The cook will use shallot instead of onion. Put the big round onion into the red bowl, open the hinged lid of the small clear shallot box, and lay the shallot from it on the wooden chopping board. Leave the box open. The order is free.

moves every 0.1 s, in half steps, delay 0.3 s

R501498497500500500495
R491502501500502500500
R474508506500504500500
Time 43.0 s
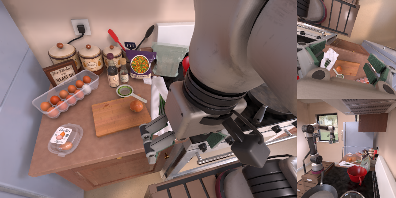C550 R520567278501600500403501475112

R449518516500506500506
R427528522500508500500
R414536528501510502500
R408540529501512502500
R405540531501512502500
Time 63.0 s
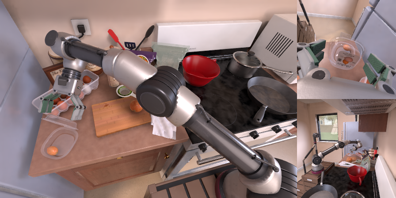C550 R426615322483561423402500522112

R501462490539500491500
R501460490540500493500
R500462488538500494500
R498468485537500492500
R498476480539500491500
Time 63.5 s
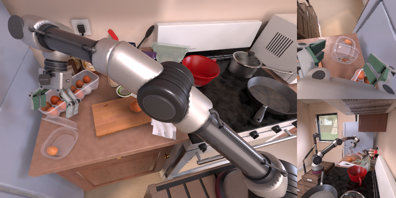C550 R426606321489584447402501522112

R497484476539500491500
R497486472539500491500
R497488472537500492500
R498488473534500494500
R499490479526500496500
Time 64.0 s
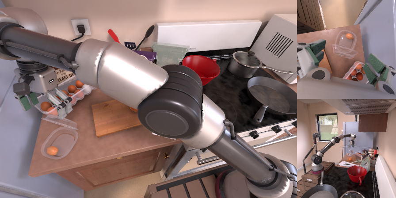C550 R425600317495597477402500522112

R499494487517500497500
R500496493510500497500
R502496496
hold
hold
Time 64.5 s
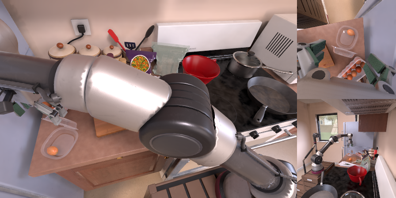C550 R423599312500600499402500522112

R502494480500500500460
R500492461500502500460
R496496435500504500460
R496510426500504500500
R498544441503502501460
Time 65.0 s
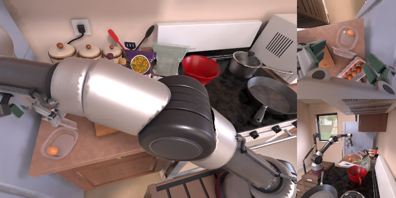C550 R423599309501600500402501522112

R501574474503502501460
R508566509504502500470
R512534532504500500500
R514500543504500500500
R515484545506500499500
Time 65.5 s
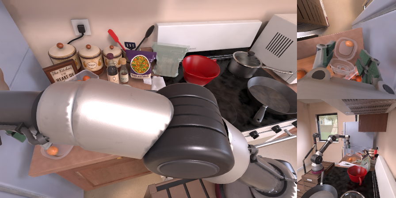C550 R422610298501600502403501525067

R515474545506500499500
R514474547506500499500
R515480552
R515488552
R516496558498500501500
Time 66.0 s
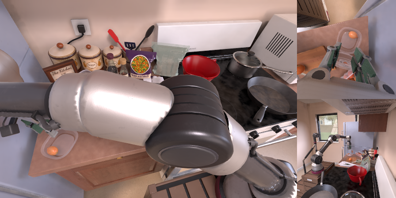C550 R425609309502600507403501525041

R514502559
R512504551498500501500
R509504534498498501500
R504504507497494502500
R495506480494488506500
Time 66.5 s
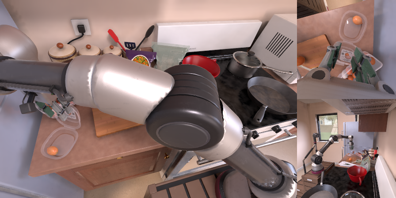C550 R428608324502600506403500525041

R488510456491478508500
R485514444489470509500
R485514448490466511500
R490512459491464512500
R495510473492464514500
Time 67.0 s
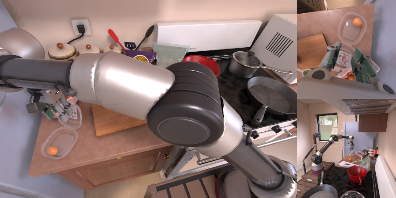C550 R427611321498600501401498513041

R498510480494464513500
R499510487494462510500
R497508488494462510500
R497510488494462513500
R499508487494464513500
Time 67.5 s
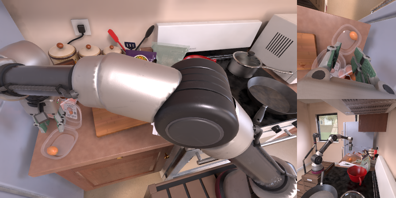C550 R424615313489599491402487482041

R499508487495464512500
R499508487494462510500
R499510487494462510500
R499510487493464511500
R499510487494464513500
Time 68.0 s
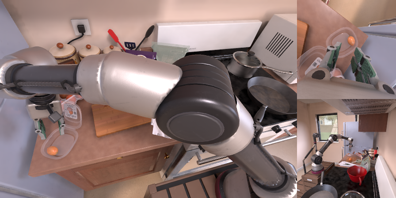C550 R423619310483597482416477451041

R500510488494462513500
R499510487494462510500
R499510487494464510500
R499508487494466510500
R500506488494468510500
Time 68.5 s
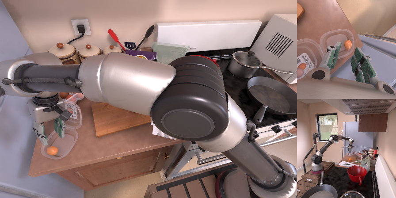C550 R422622307482594470439466428041

R498506489496474509500
R500502493497482507500
R502498496
hold
hold
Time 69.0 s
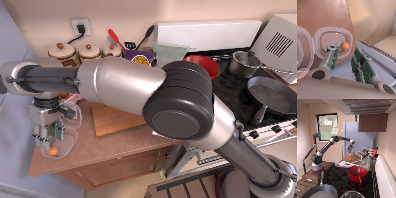C550 R421625304483591462464458416041

R504516491500494500500
R502534485500488500500
R501546483500488500500
R502540487
R503534489
R501526490
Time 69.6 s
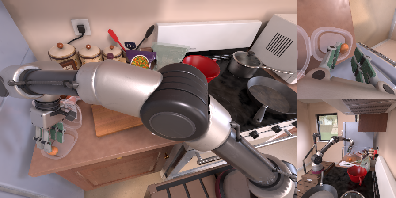C550 R421629302485591460470458415041

hold
hold
R502496499
hold
R502496499500498500481
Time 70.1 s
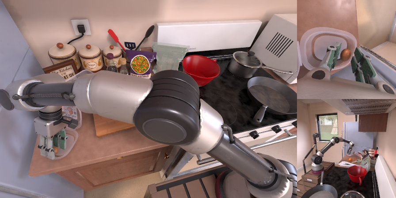C550 R421638300486591460472458414041

hold
hold
hold
hold
hold
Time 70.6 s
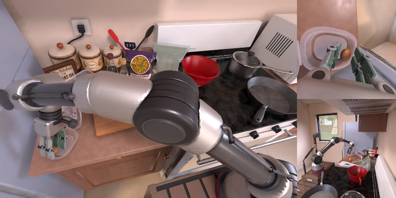C550 R421637300487591460473458414039

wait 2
R503476498
R506452499502502499500
R517422501503506498500
R534414506505510497500
R563430512508520493500
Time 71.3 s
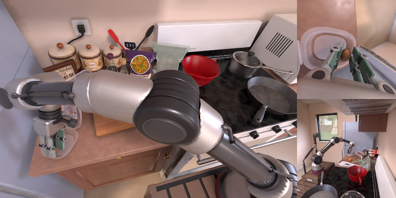C550 R421635300487591460472457414029

R588464515510530489500
R601484517513536487500
R602488519514536485500
R598490523514536485500
R593494531514536485500
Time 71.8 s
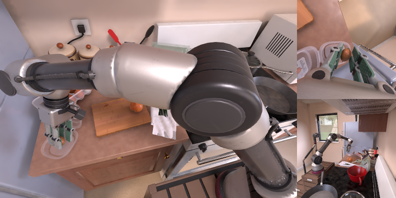C550 R435620303485593468455464418029

R583496542515536486500
R570498556513536487500
R555500572512538486500
R543502584514538485500
R534506592515536486500
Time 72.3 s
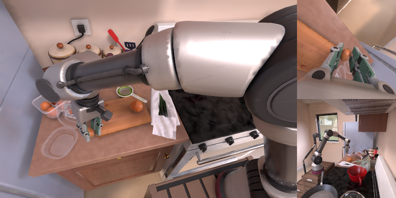C550 R458619311488598484428480433029

R529510592515534486500
R523532582512530488500
R516552562509524492500
R510556536507514496500
R505544513
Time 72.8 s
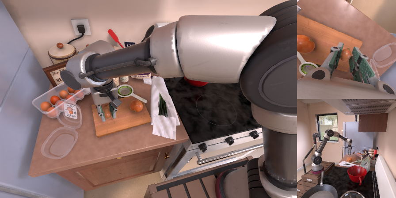C550 R468621333497600497409496458029

R504526502
hold
hold
hold
R501498497
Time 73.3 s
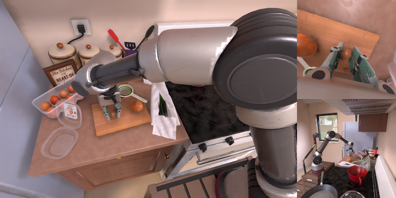C550 R469632340500600500406500466029

R501502497
R502506499
R502508499
R502508499
R502496499
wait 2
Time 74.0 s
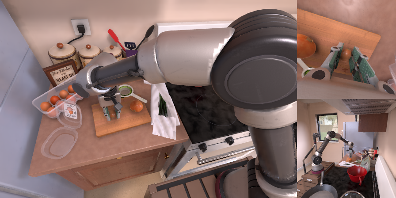C550 R469634340500600500406500466029

hold
hold
hold
R502496499500500500526
hold
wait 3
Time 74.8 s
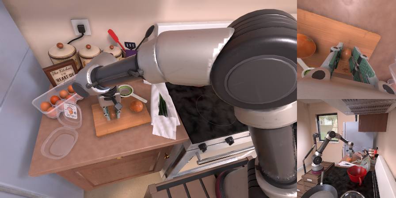C550 R469634340500600500406500466029

hold
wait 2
R502478496500500500535
R503456498
R507426500500504500500
R516414504500510500500
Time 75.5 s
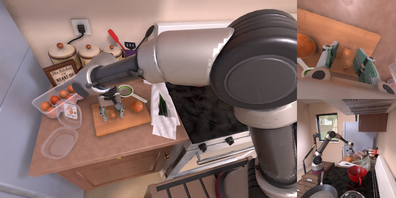C550 R469634340500600500406500466055

R532436511500522500500
R548470518500532500500
R555492523500538500500
R558496524500538500500
R557498522499538498500
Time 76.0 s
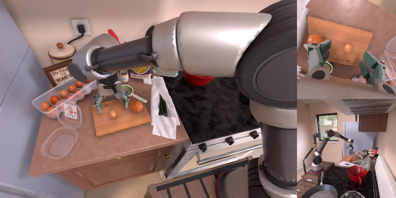C550 R472618341500600500404500473090

R557500522499538498500
R554498521500536500500
R549498520500532500500
R539496514502526499500
R526498508502518499500
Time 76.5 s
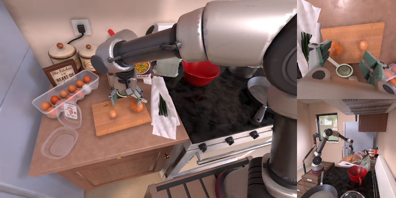C550 R486618347500600500400500507090

R514498503
hold
hold
R501496497
hold
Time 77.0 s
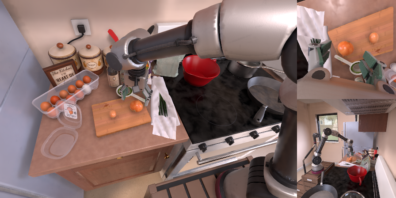C550 R495618350500600500404500527090

hold
hold
R499498498
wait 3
R503510501
R504526502
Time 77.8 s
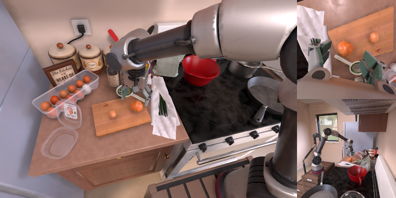C550 R494618350500600501404500527090

R507542503
R505548501
R503548501
R502544499
R502534499500500500500
R502526499
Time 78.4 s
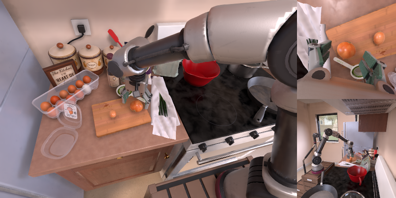C550 R495626351500600500404500527090

R502514499
hold
hold
R501496497500500500460
R501496497500500500460
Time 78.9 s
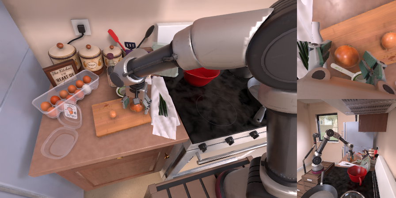C550 R495635351501600500404501527090

R501496497500500500460
R502496499
R502496499500500500464
hold
hold
hold
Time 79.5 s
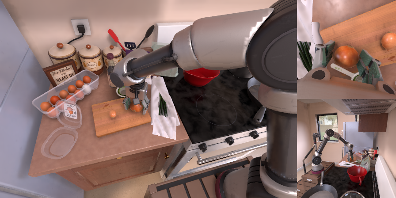C550 R495635351501600500404501527062

hold
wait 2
R502478499
R502454499
R506424499
R515408502
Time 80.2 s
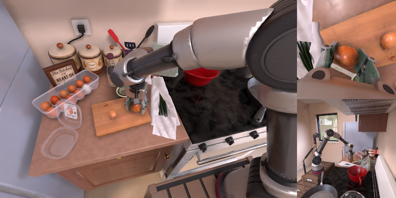C550 R495635351501600500404501527058

R537406511
R562418519
R585438529
R598458532
R605472535
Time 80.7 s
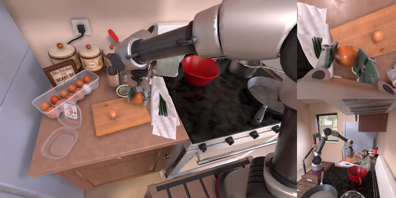C550 R498618352500600500404500527058

R607476534
R608478536
R608478536
R605480540
R603480544
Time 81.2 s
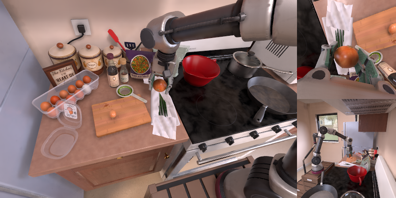C550 R522607360500600500404500527058

R601484552
R598486558
R591488567
R587490572
R580494580
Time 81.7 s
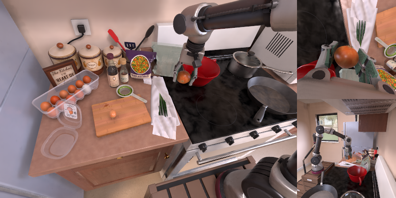C550 R548603371499600499404500527058

R574498586
R566500591
R561504594
R553514594
R549528587
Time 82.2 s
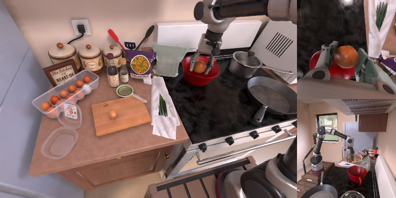C550 R570601391500600499404500527058

R537552566
R524574544
R510586520
R503588505
R500588500
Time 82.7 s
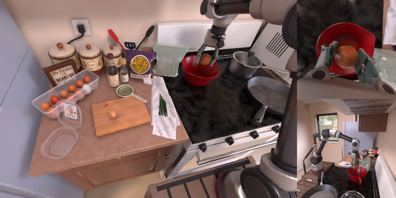C550 R583607413500600499404500527058

R499584498
R501566497
R500544496
R499520498
hold
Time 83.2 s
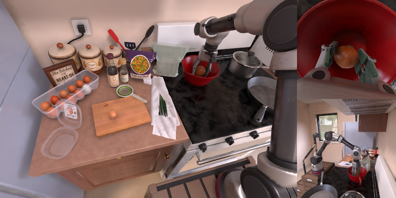C550 R584630416500600499404501527058

hold
hold
R501498497
R501504497
R501506497
R499508498
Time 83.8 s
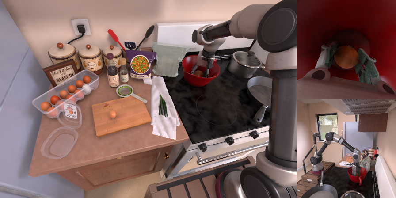C550 R584636416500600500404500527058

R499506498
R499496498
hold
hold
hold
hold
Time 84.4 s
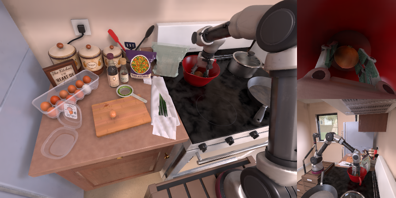C550 R584638416500600499404500527058

hold
R501496497500500500523
hold
hold
R498496497
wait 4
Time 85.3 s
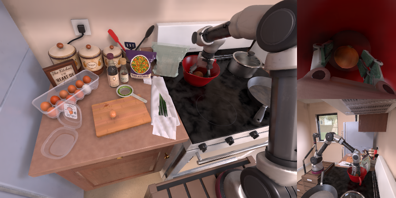C550 R584638415500600499404500527082

R499476498
R499452498
R499422498
R501402497
R501386497
R501382495
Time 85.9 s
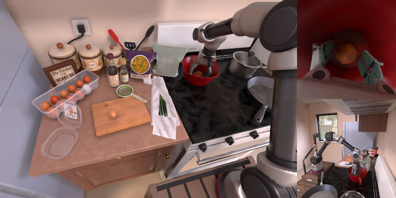C550 R584632415500600499404500527082

R506388478500500500500
R509396457
R515412435
R517428427
R516450437
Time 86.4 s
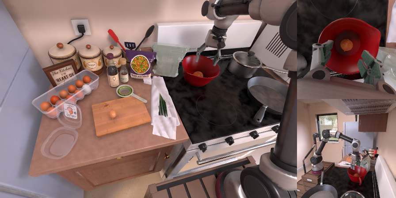C550 R585604413500600500404500527082

R511466456
R505484476
R501492490
hold
hold
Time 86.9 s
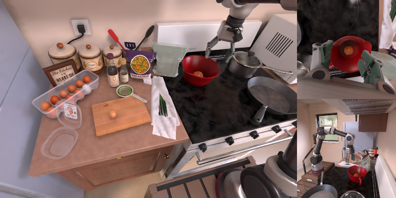C550 R588591399500600500404500527082

hold
hold
hold
hold
hold
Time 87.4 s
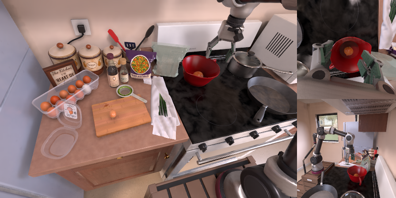C550 R589591399500600500404500527082

hold
hold
hold
hold
hold
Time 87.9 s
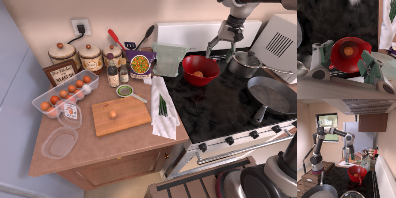C550 R589591399500600500404500527082

done
